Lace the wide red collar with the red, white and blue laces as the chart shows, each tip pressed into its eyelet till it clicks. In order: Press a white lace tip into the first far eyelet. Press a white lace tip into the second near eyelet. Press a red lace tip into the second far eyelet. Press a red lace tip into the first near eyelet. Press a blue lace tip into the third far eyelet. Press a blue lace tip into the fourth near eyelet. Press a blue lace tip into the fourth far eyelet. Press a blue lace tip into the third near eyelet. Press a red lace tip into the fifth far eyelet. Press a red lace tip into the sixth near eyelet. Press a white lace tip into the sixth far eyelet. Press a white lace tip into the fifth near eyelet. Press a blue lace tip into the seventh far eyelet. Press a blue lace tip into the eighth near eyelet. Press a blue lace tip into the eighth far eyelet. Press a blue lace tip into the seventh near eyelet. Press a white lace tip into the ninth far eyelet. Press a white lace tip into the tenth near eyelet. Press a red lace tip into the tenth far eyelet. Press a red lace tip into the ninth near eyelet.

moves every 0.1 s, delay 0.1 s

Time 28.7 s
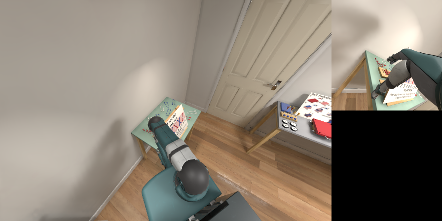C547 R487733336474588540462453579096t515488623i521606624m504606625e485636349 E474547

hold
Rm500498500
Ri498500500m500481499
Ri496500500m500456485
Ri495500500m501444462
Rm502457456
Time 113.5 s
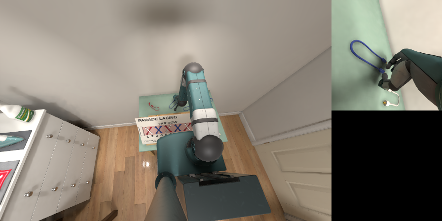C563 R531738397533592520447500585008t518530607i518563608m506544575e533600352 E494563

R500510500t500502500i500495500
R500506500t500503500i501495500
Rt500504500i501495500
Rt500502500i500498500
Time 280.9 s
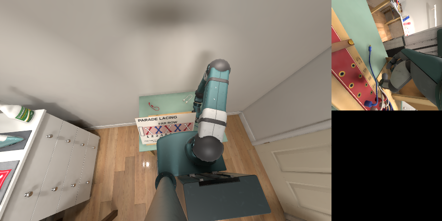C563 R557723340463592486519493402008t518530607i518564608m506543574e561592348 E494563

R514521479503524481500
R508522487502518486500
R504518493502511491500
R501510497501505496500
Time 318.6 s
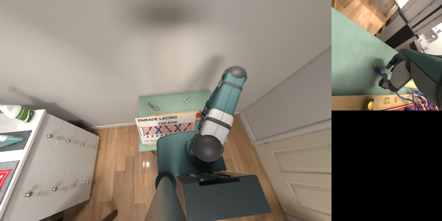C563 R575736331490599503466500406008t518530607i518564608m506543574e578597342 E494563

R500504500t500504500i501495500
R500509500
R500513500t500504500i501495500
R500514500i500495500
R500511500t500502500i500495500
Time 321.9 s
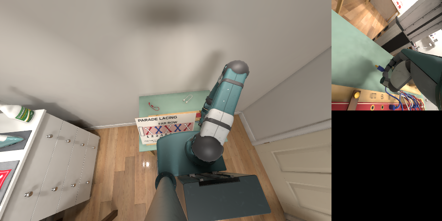C563 R572723334481598499479495402000t518535607i519549607m507545563e574587342 E494563

R468453523494471520500t500508496i501493495m500501499
R462458525493470521500i500493495
R459463524493470522500t500508496
R461481515492472523500
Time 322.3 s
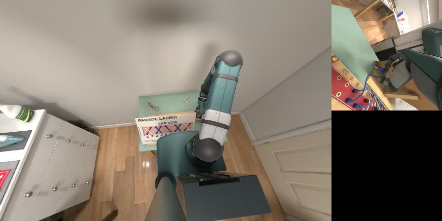C563 R558703342459589480521488403000t518536606i521549607m507545563e560578343 E494563

R464502503491475523500
R472529489490479523500
R482547481490484523500
R494550490491489523500
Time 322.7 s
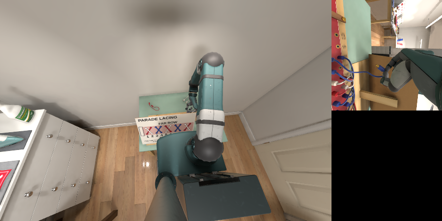C563 R542702343445569452558490419000t518536606i520549607m507545563e548587349 E494563

R503543506492494520500
R506531514495497514500
R505521513498499508500
R504510508
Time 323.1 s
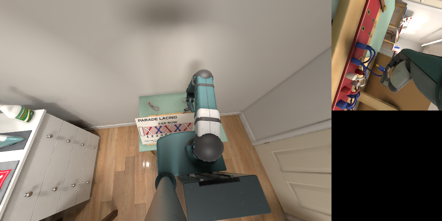C563 R540719343436545438569498427000t518536606i520549607m507545563e548614352 E494563

hold
hold
hold
hold
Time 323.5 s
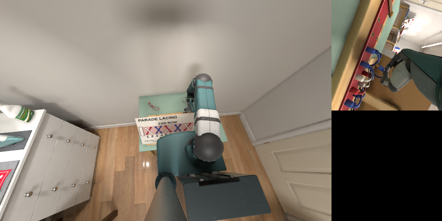C563 R541721345434543438569500427000t518536606i520549607m507545563e549618352 E494563

hold
R498502497
R497505495500499500500
R498510497
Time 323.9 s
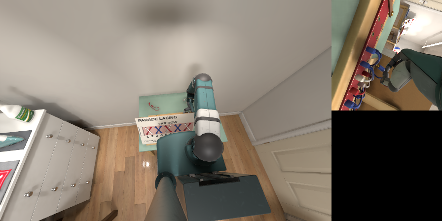C563 R541722344435543438569500428000t518536606i520549607m507545563e549618352 E494563

R499515499
R500514500
R500510500
R501506500
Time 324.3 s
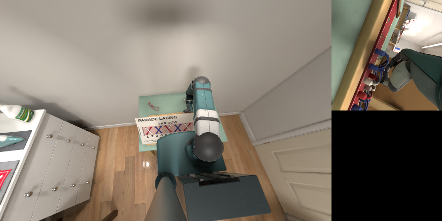C563 R540727344435543437569500428000t518536606i520549607m507545563e549623352 E494563

R500504500
R500502500
R500502500
Rt500506498i501495497
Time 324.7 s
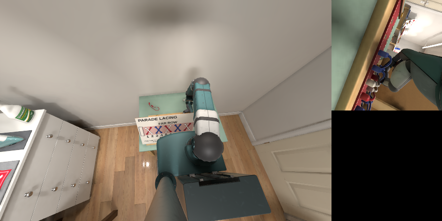C563 R541728344435543438569500428000t518536606i520549607m507545563e549625352 E494563

Rt500504499i501496498
R502501503t500504498m500499501
R503501505500501500500t500506497i501494496
R504501505
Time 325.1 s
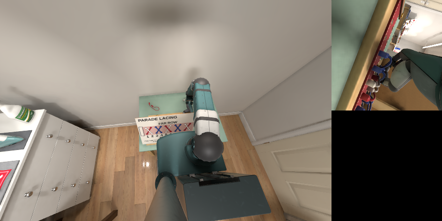C563 R541729344435543438569500428000t518536607i520549608m507545563e549625352 E494563

R504501505500501500500t501507496i501493495
R505502506500501500500t501508496i500492495m500501499
R504502506500501500500
hold
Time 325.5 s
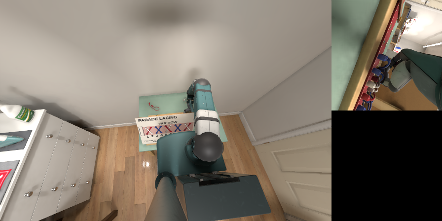C563 R543728347434543439568500426000t517535607i519549608m507545563e550626352 E494563

hold
R500502500i501492494
R499504500
R500504499
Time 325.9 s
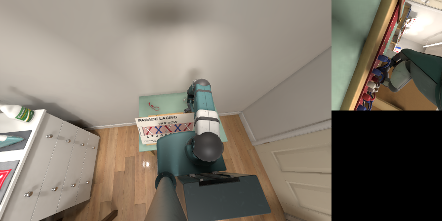C563 R543729347434543439568500426000t517535607i520549608m507546562e551627351 E494563

R500505499
R500505499
R499506500
hold
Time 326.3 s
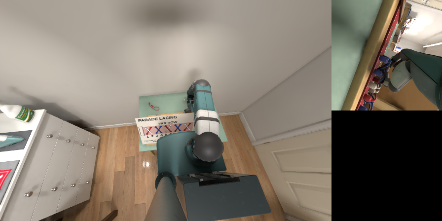C563 R543729347434544439568500426000t517536606i520549607m507546562e550628351 E494563

hold
hold
hold
hold
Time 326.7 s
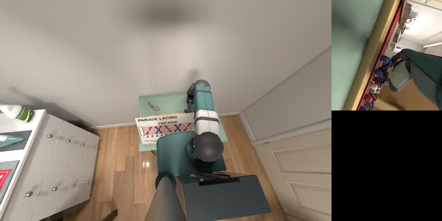C563 R543730347434544439568500426000t516537605i520550607m507546562e550628351 E494563

hold
hold
hold
hold
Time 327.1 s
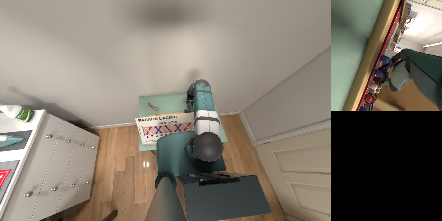C563 R543730347434544439568500426000t516537605i520550607m507546562e550628351 E494563

hold
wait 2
R499504501
R499506500
R500507500
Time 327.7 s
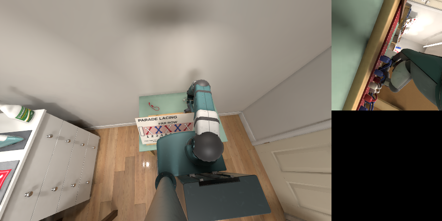C563 R543730347434544439568500426000t516537605i520550607m507546562e550628351 E494563

R499508500
hold
R499509501
hold
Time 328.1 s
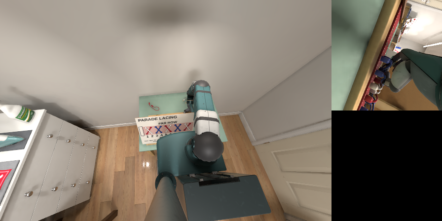C563 R543730347434544439568500426000t515538604i520550607m507546562e550629352 E494563

R500500501500500500500
hold
hold
hold
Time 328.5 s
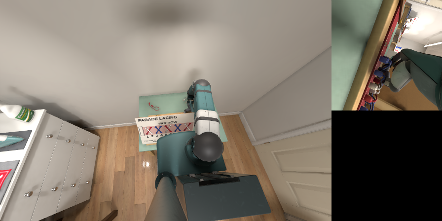C563 R543730347434544440567500426000t515538605i520550607m507546562e551628351 E494563

hold
hold
hold
hold
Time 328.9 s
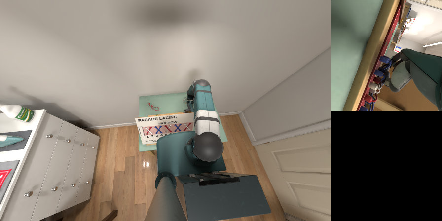C563 R543730347434544440567500426000t515538605i520550607m507546562e551628351 E494563

hold
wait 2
R499501500
hold
R500501501
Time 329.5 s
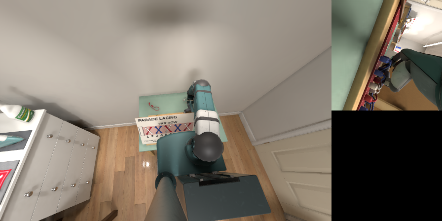C563 R543730347434544440567500426000t515538605i520550607m507546562e550628351 E494563

R500502501
R499503500
R498503500
R498504499
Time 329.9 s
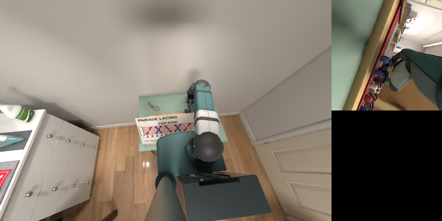C563 R543730347434544439567500426000t515538605i520550607m507546562e550628351 E494563

R499504499
R500505499
hold
R501504500i501492495
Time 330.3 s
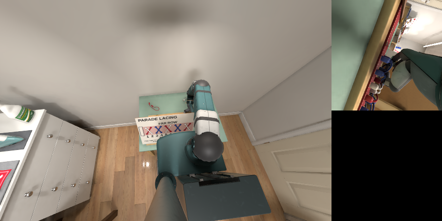C563 R543730347434544439568500426000t515538605i520549607m507546562e550629351 E494563

R501505501
hold
R499505501
R499506501
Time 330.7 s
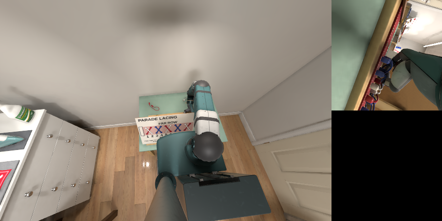C563 R543731347434544440567500426000t515538605i519549607m507545562e551629351 E494563

hold
R500500501500500500500
hold
hold
